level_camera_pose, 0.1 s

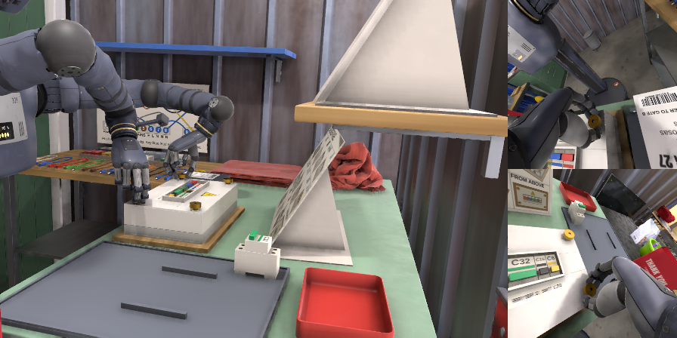R -255 272 980, 0 100 0, 49 0 -87, 19, tips 15 30 123, 23 64 124, 6 64 123, -10 41 64, -21 39 58. L -195 272 1247, 0 100 0, 99 0 16, 19, tips 15 -30 124, 23 -64 125, 6 -64 124, -10 -40 64, -21 -39 58. Base. Camera 1192, 1 19 98, 100 -5 0
R436568495500600500549500413019t500500500i500500500m500500500r500500500l500500500 L451568562500600500599500516019t500500500i500500500m500500500r500500500l500500500 B500500500

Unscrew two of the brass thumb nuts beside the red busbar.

R436568495500600500549500413006t500507499i500498500m500500501r500500501l500500501 L451568562500600500599500516006t501496499i500502501m500501500r500500501l500500501
